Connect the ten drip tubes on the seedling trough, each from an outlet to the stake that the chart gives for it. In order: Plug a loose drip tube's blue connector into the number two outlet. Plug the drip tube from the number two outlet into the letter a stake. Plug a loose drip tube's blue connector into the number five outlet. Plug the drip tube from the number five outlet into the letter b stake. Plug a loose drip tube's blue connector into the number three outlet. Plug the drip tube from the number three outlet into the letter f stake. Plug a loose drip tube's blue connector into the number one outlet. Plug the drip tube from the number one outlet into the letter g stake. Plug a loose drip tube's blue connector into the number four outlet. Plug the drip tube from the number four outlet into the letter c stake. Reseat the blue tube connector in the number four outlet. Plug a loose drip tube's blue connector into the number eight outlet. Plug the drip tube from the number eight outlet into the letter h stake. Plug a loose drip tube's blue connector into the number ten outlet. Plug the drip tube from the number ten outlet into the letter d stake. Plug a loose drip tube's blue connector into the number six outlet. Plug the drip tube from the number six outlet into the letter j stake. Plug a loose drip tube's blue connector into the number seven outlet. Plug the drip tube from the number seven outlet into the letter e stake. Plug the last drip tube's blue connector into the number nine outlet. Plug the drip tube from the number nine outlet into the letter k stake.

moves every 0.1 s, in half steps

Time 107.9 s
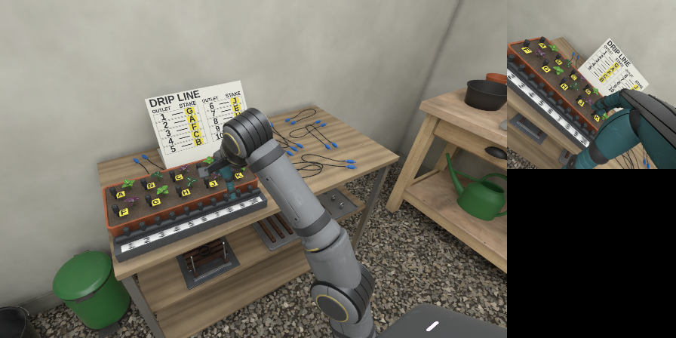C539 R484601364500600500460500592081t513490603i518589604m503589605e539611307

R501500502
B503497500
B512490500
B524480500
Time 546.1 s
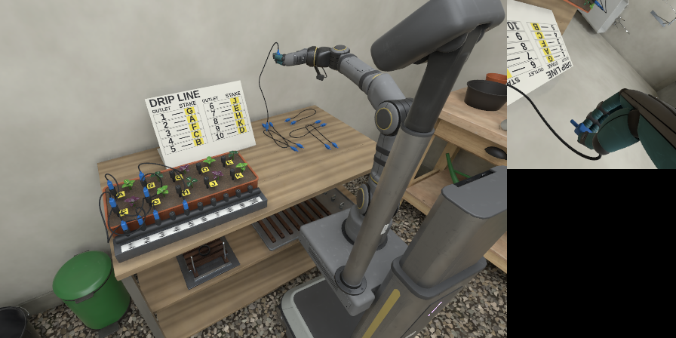C539 R523572503448507585415500447004t512532604i517548604m504549605e593580404

hold
hold
hold
hold
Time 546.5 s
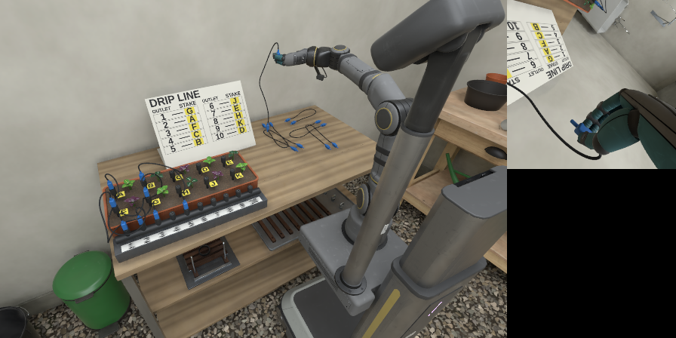C539 R523572503448507585415500447004t512532604i517548604m504549605e593580404

hold
hold
hold
hold
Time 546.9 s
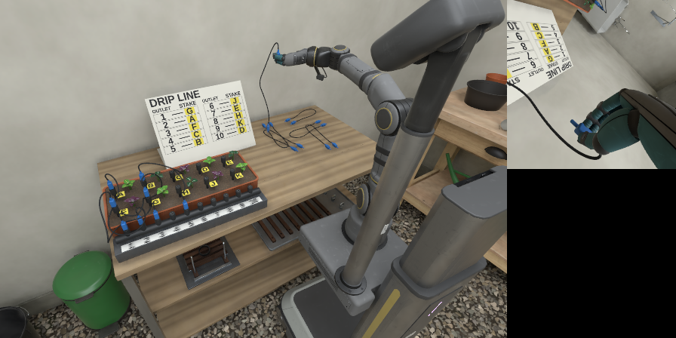C539 R523572503448507585415500447004t512532604i517548604m504549605e593580404

hold
hold
hold
hold
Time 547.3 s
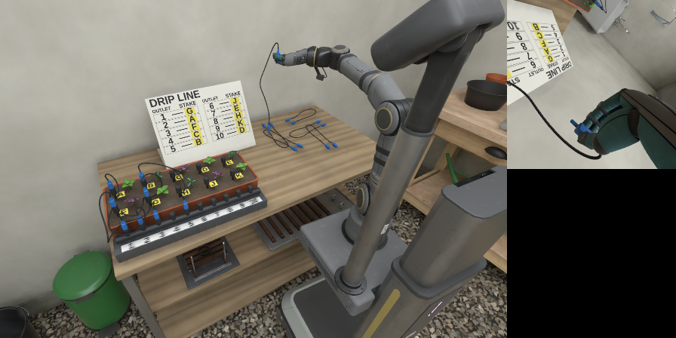C539 R523572503448507585415500447004t512532604i517548604m504549605e593580404

hold
hold
hold
hold
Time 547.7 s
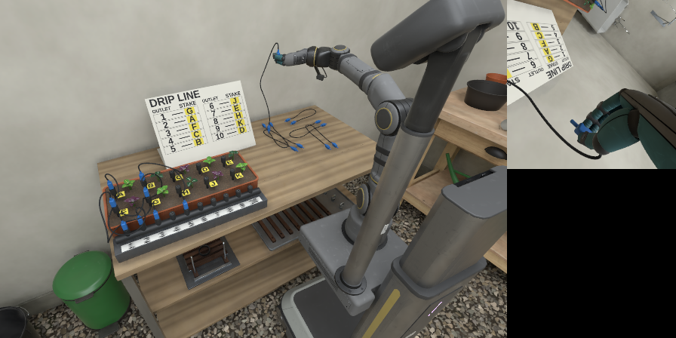C539 R523572503448507585415500447004t512532604i517548604m504549605e593580404

hold
hold
hold
hold
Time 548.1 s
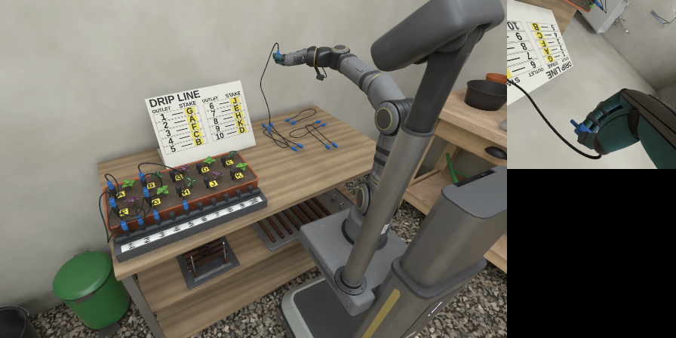C539 R523572503448507585415500447004t512532604i517548604m504549605e593580404

hold
hold
hold
hold
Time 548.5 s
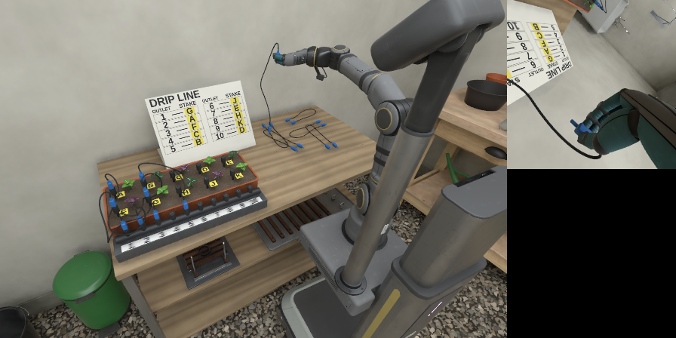C539 R523572503448507585415500447004t512532604i517548604m504549605e593580404

hold
hold
Rt502512495i500494498m500493497
hold
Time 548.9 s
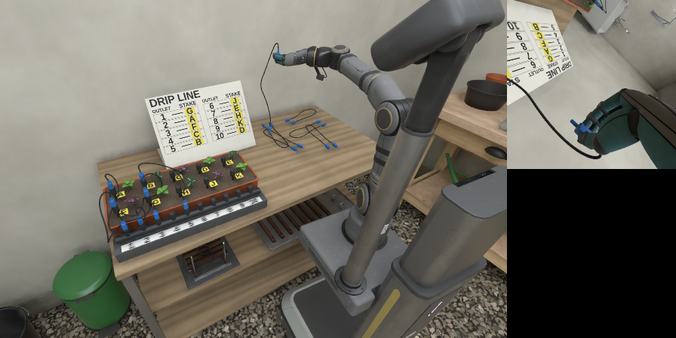C539 R523572503448507585415500447004t512532604i517548604m504548605e593580404

hold
hold
hold
hold
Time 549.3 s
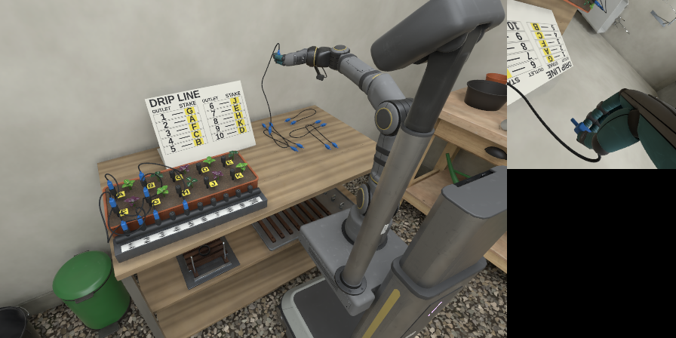C539 R523572503448507585415500447004t514532604i517548604m503548605e593580404

hold
hold
hold
Rt499512495i500493497m500495497
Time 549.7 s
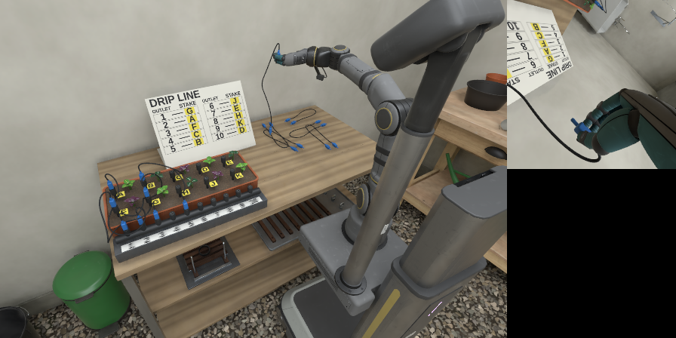C539 R523572503448507585415500447004t514532604i517548604m503548605e593580404

hold
hold
hold
hold
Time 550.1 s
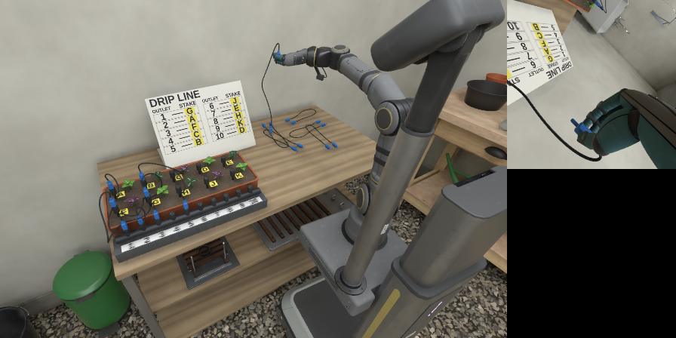C539 R523572503448507585415500447004t513532603i517548604m503548604e593580404

hold
hold
R496502509
R492506517
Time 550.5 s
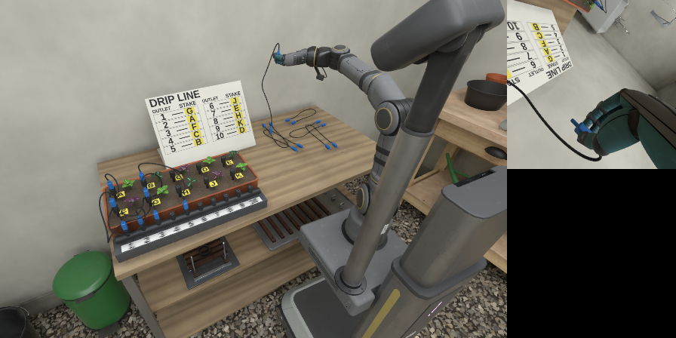C539 R523572503448507585415500447004t513532603i517548604m503548604e593580404

R484512532
R479518542
R475522549
R474524553
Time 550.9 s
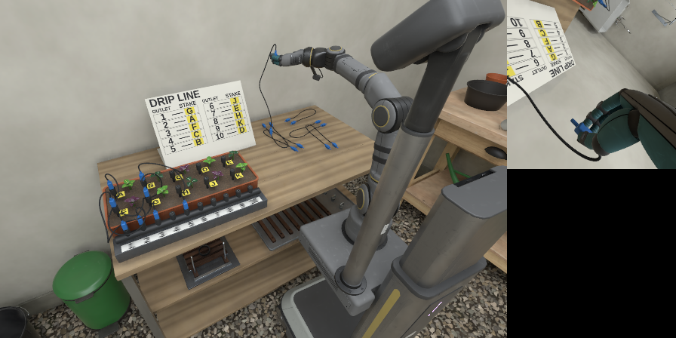C539 R520574509448507585415500447004t513532603i517548604m503548604e593581410

R476522547
R482516539t499512496i500493498
R488510524
hold
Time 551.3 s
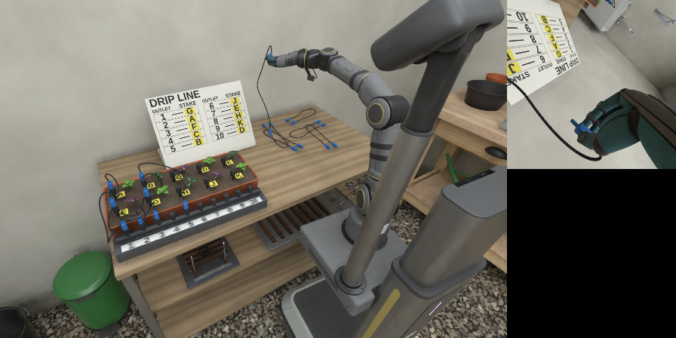C539 R517577515447507585415500447004t513531604i518548604m503548604e592584417

hold
hold
hold
hold
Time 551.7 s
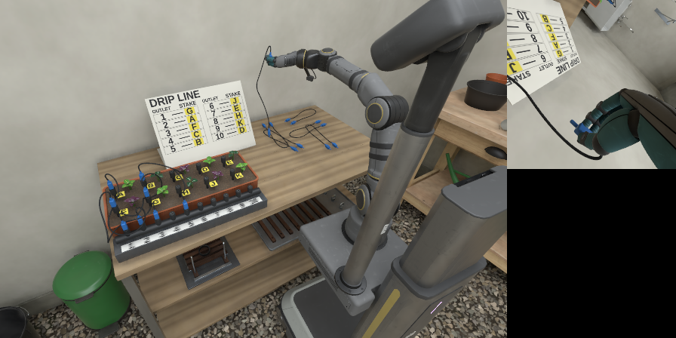C539 R517577515448507585415500447004t512531604i518548604m503548604e592584418

B498500500
B492500500
B483501500
B473502500
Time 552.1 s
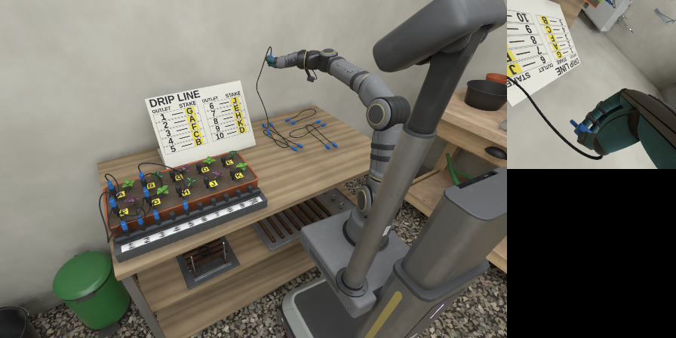C539 R518578513448508585415500447004t512531604i518548604m503548604e593584415

B463503500
B455503500
B447503500
B441503500
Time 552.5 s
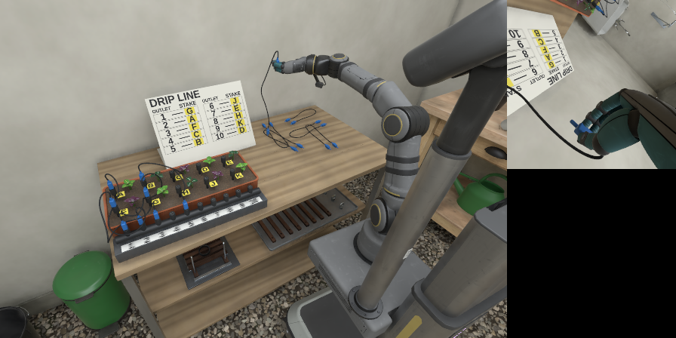C539 R523578497448507585415500447004t512531604i518548604m503548604e599584399

B434504500
B430504500
B426504500
B424504500
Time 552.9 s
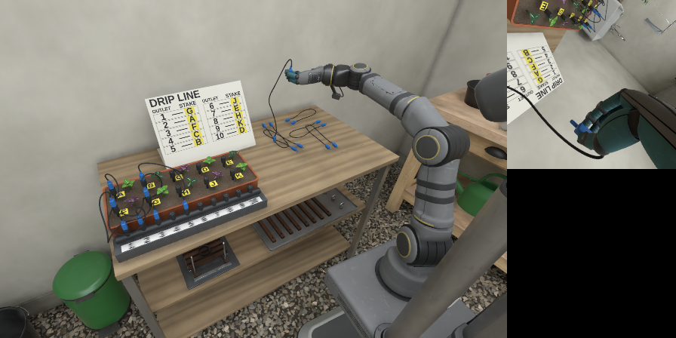C539 R532577475448507585415500447004t512531604i518548604m503548604e608584374

B423505500
B424505500
B426505500
B429504500
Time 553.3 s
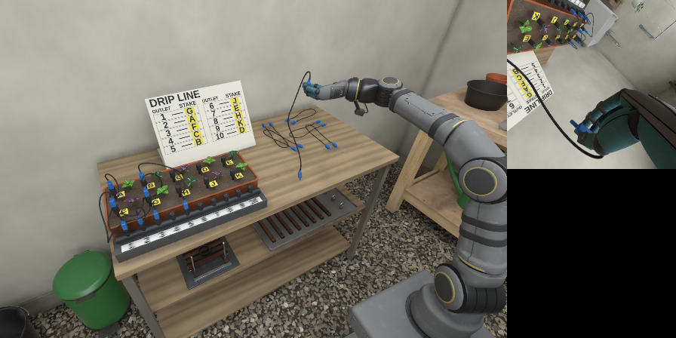C539 R543577443448507585415500447004t512531604i518548604m503548604e619584345

B433504500
B438503500
B444503500
B452503500
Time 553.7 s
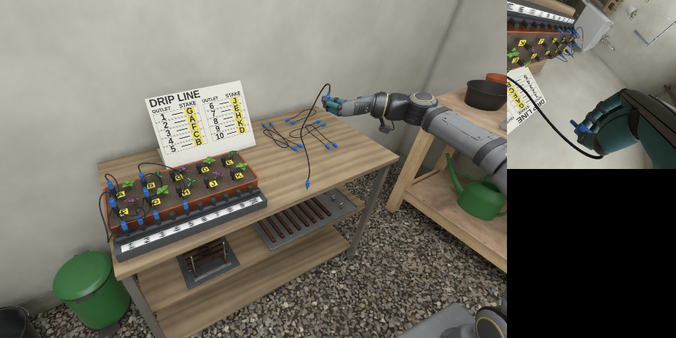C539 R551577421448507585415500447004t512531604i518548604m503548604e628584322

B461503500
B470502500
B479501500
B488501500
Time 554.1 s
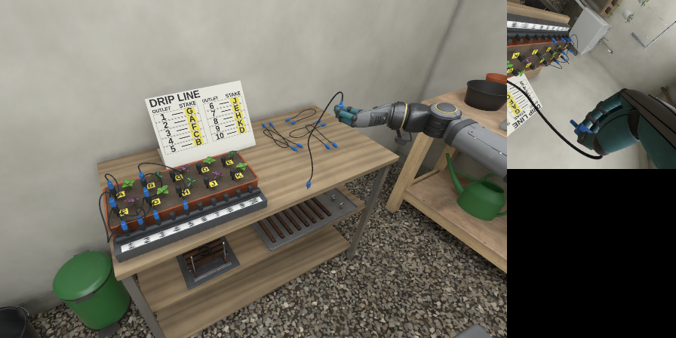C539 R557577406448507585415500447004t512531604i518548604m503548604e632584309

B496503500
B500509500
B501518500
B500528500
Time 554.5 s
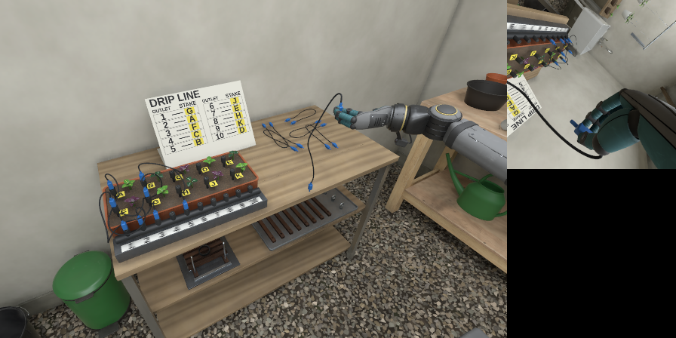C539 R555577405448507585415500447004t512531604i518548604m503548604e629584307

B500537500
B500545500
B500553500
B499560500
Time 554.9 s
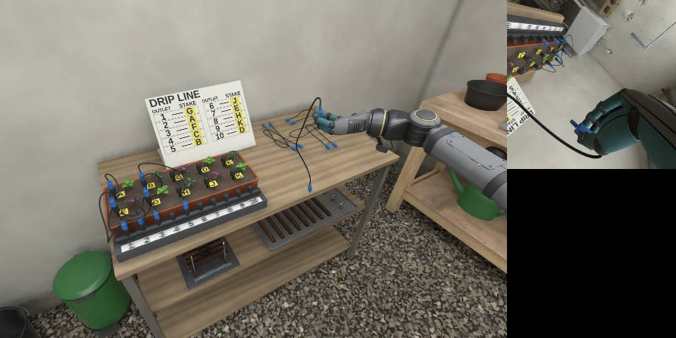C539 R539577398447507585415500447004t512531604i518548604m503548604e614584300

B499566500
B499570500
B499574500
B499576500
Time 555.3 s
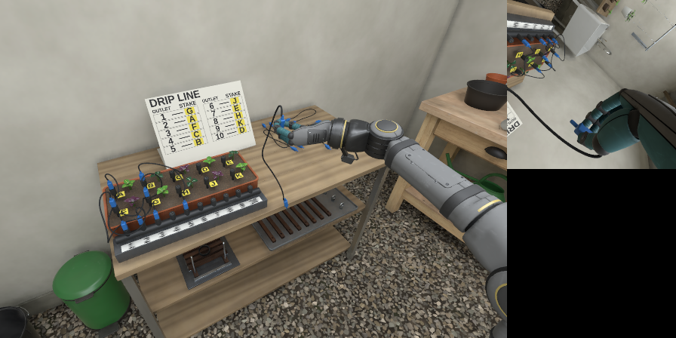C539 R514577387448507585415500447004t512531604i518548604m503548604e589584289

B499577500
B499576501
B499575501
B499572500
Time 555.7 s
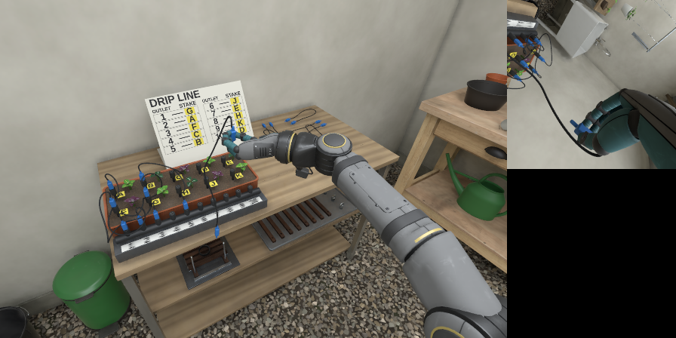C539 R486577374447507585415500447004t512531604i518548604m503548604e561584277

B500568500
B500562500
B500555500
B499548500
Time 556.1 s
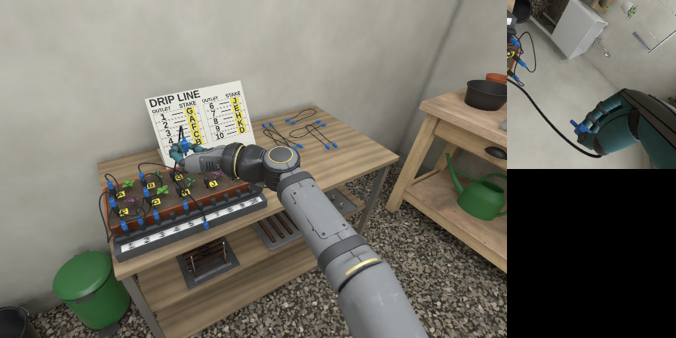C539 R462577364447507585415500447004t512531604i518548604m503548604e538584266

B499540500
B500532500
B500522500
B500512500
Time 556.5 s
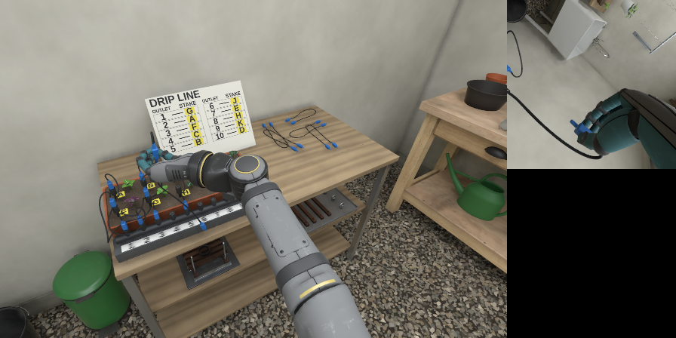C539 R451577358447507585415500447004t512531604i518548604m503548604e526584261

hold
hold
hold
hold
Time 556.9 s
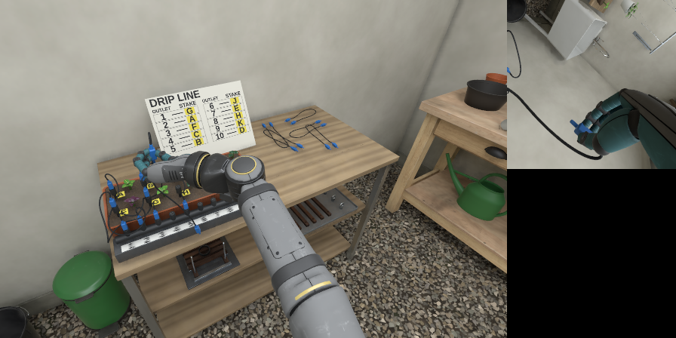C539 R450577358447507585415500447004t512531604i518548604m503548604e525584260

hold
hold
hold
hold
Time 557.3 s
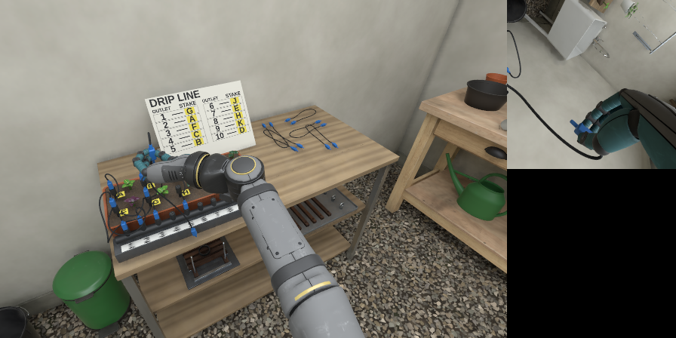C539 R450577358447507585415500447004t512531604i518548604m503548604e525584260

hold
hold
hold
hold
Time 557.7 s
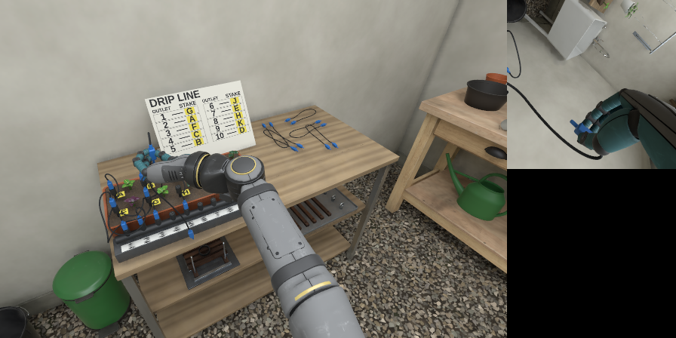C539 R450577358447507585415500447004t512531604i518548604m503548604e525584260

hold
hold
hold
Rm501495498
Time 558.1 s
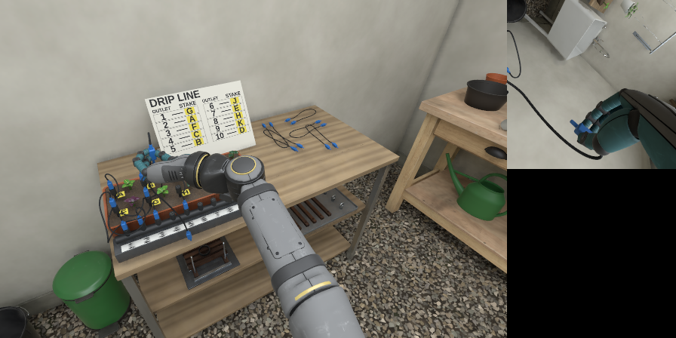C539 R450577358447507585415500447004t512531604i518548604m503548604e525584260

hold
hold
hold
hold
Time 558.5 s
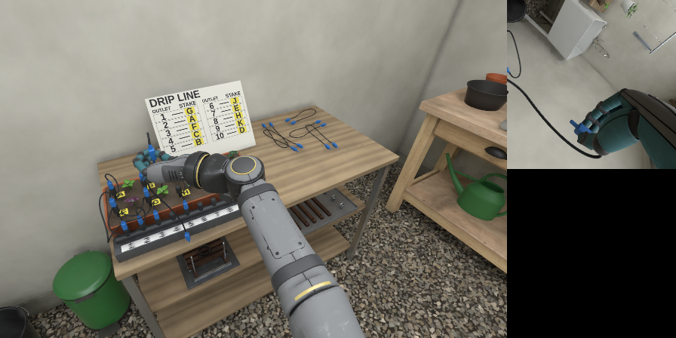C539 R450577358447507585415500447004t512531604i518548604m504548605e525584260

hold
hold
hold
hold
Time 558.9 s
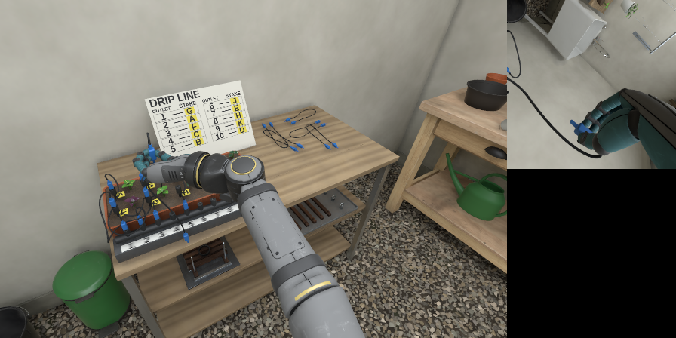C539 R450577358447507585415500447004t512531604i518548604m504548605e525584260

hold
hold
hold
hold
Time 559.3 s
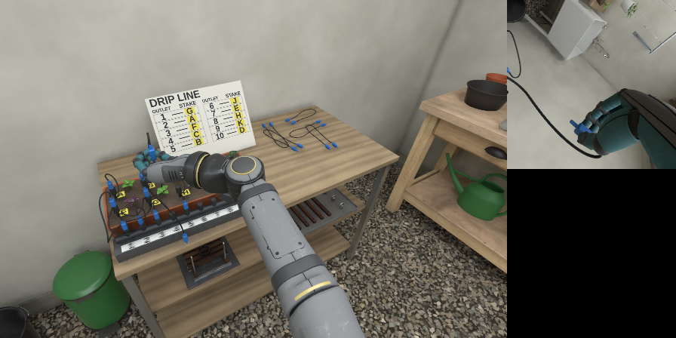C539 R450577358447507585415500447004t512531604i518548604m504548605e525584260

hold
hold
hold
hold
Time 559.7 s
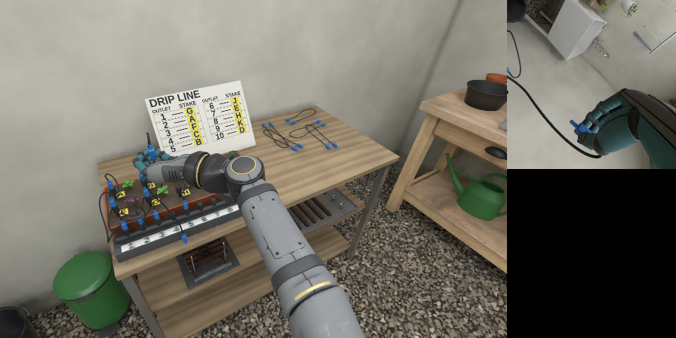C539 R450577358447507585415500447004t512531604i518548604m504548605e525584260

hold
hold
hold
hold
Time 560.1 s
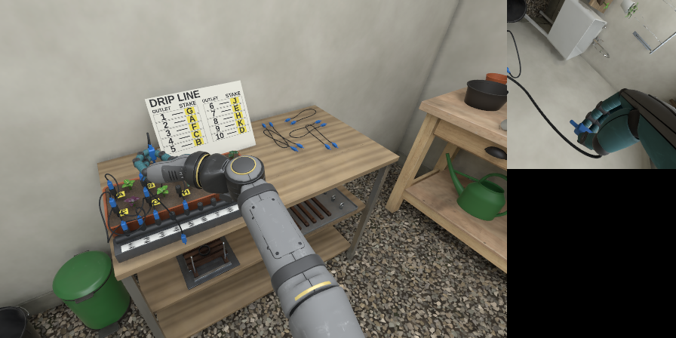C539 R450577358447507585415500447004t512531604i518548604m504548605e525584260

hold
R501510498t501513495
R501524496499500498500
R500536494497500497500e522498498
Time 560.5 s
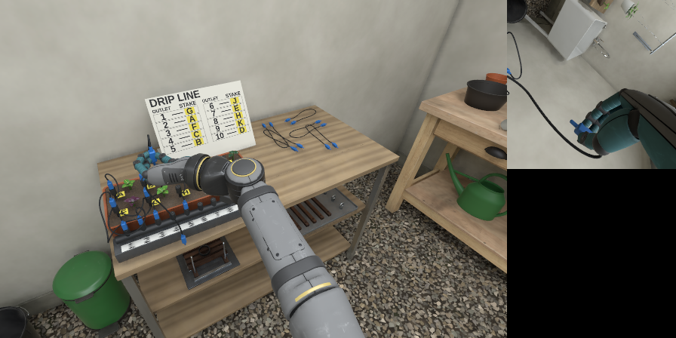C539 R450578357447507585415500447004t512531604i518548604m504548605e525584260

R500538492e542502507
R501534489e558506514
R502528487499500498500e563510515
R502526485e561512516
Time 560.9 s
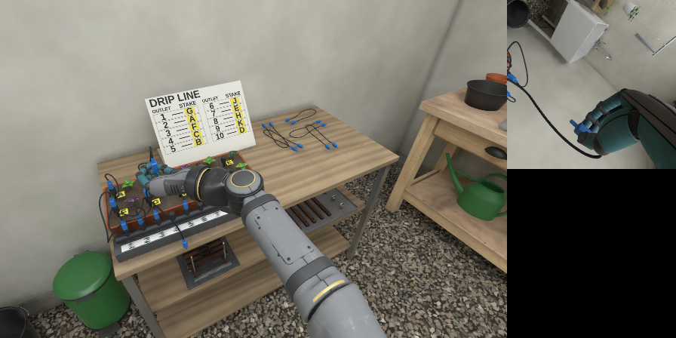C539 R450585356448510585415500448004t512532604i518548604m504548605e532584261

R499542482499500496500e570520525
R496564480499498496500e579530533
R496582478499498496500
R494588481
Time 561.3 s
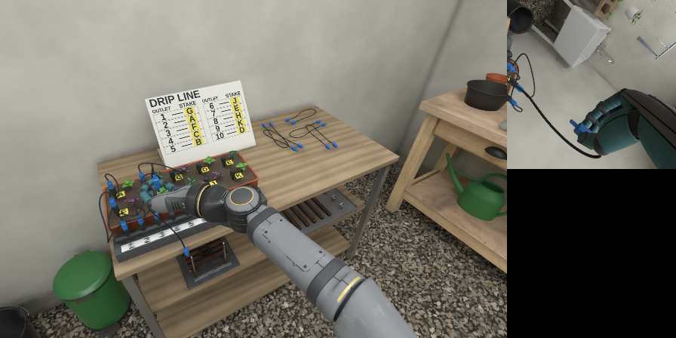C539 R449595353448511585415502448004t512532604i518548604m504548605e543588265

R493592483
R490596488499500498500
R489598491
R487600491
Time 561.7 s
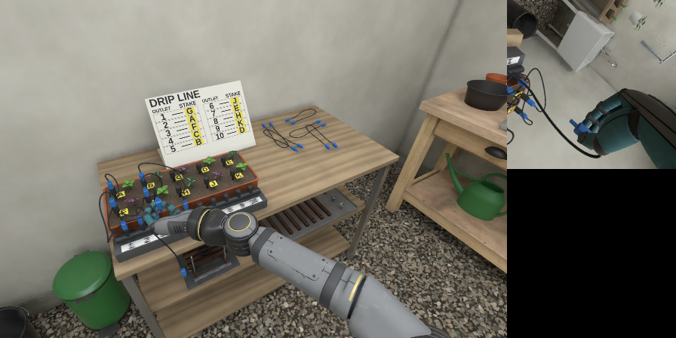C539 R448609352448512585415503448004t512532604i518548604m504548605e553597274

R484602494
R483602499
R484602503
R486600508
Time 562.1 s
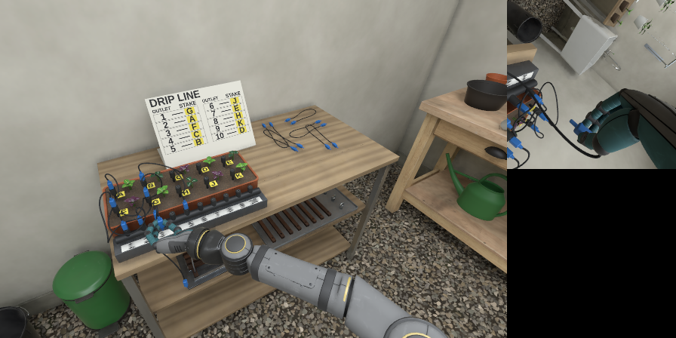C539 R446623351448512585415503448004t512532604i518548604m504548605e558610283

R484592523
R483584540
R481572562t502512496i499493497e472576548
R481560576
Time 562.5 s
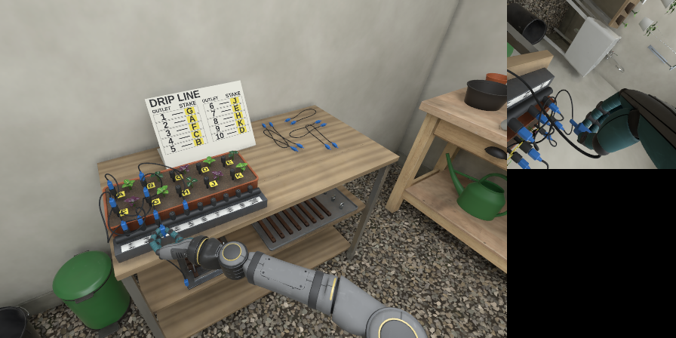C539 R443637357448512585415502447004t513531604i518548604m504548605e557621290

R484548588
R490538595e453564539
R495526597
R498520601
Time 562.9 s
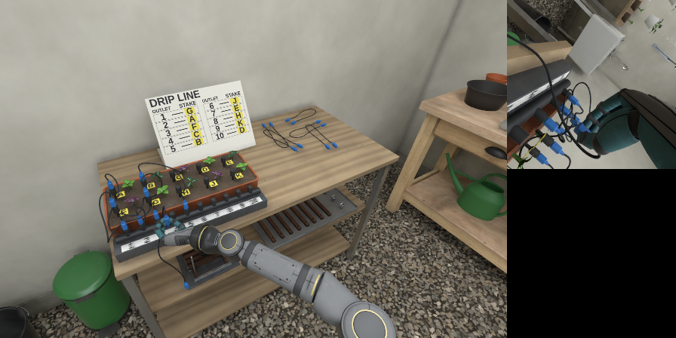C539 R441643371448512584415502447004t513531604i517548604m504548605e550631297

R495518597
R489516591
R484516573
R483512557
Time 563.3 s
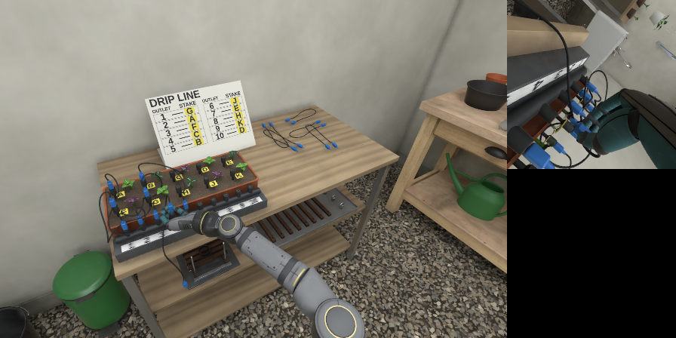C539 R440645385448512584415503447004t513531604i517548604m504548605e540638301

R487508535
hold
hold
hold
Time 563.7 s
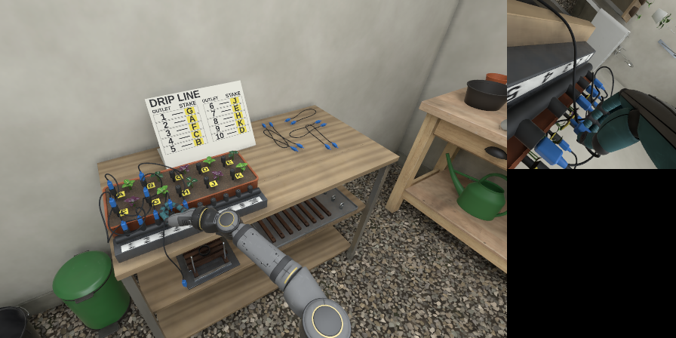C539 R438646388448512585415503447004t513531604i517548604m504548605e534639301

hold
hold
Rt500513495
hold
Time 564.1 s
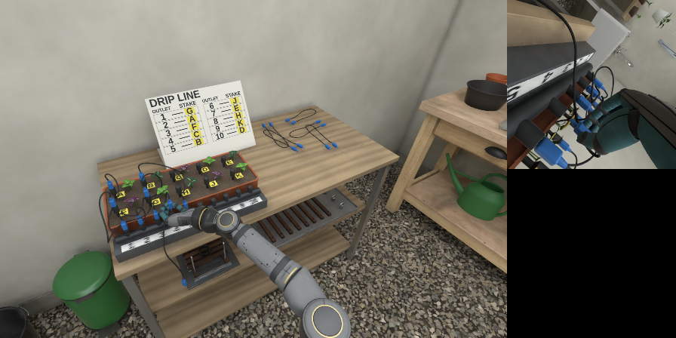C539 R438646388448512585415503447004t513531604i517548604m504548605e534639301

hold
hold
hold
hold
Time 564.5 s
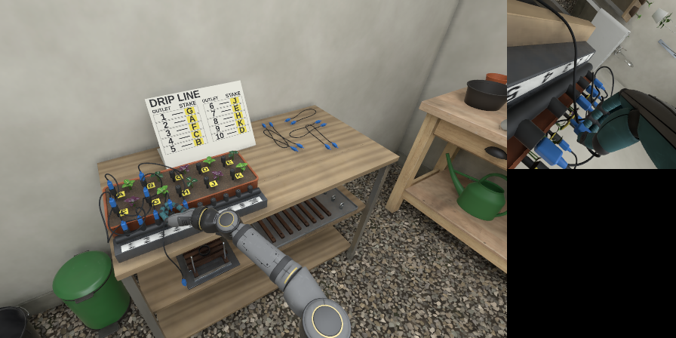C539 R438646388448512585415503447004t513531604i517548604m504548605e534639301

R500502500503500503500
R499504502506500505500
R499508502506500507500
R497510503508500506500
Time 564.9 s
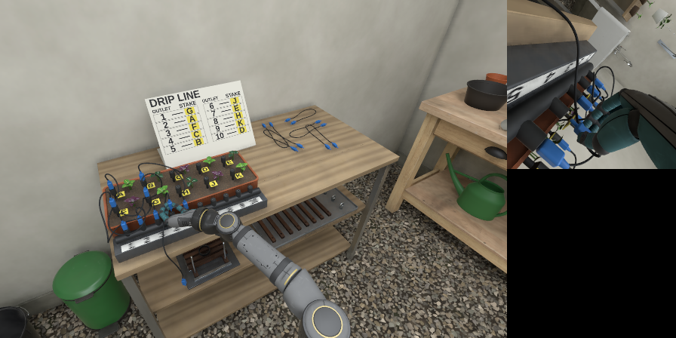C539 R438647388448510585415502447004t513531604i517548604m504548605e534641302

R496510501507500508500
R496510501507500508500
Re498534499
R498504501503500503500
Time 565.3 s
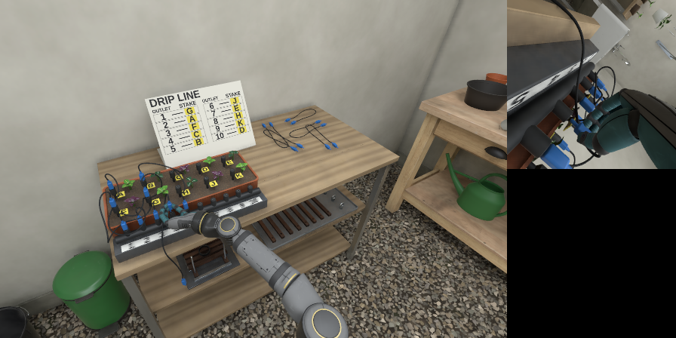C539 R437648388448504585415500447004t513531604i517548604m504548605e534646302

hold
hold
hold
hold
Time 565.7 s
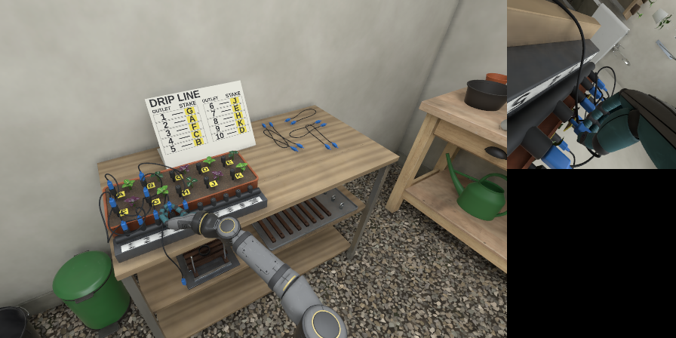C539 R437648388448504585415500447004t513531604i517548604m504548605e534648302

R502500499
R503500497
R503502497
R504502499e502510499
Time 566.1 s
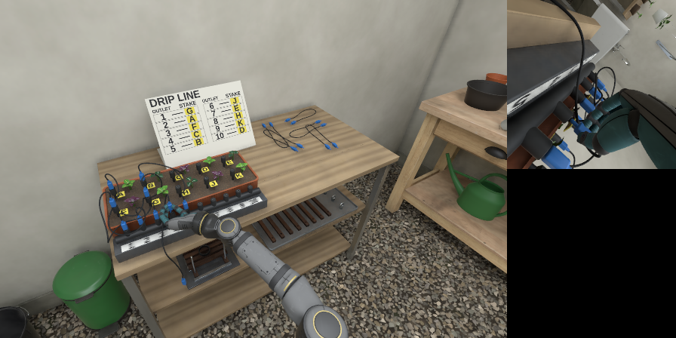C539 R438648388448504585415500447004t513531604i517548604m504548605e534648302

hold
R502500499
hold
hold
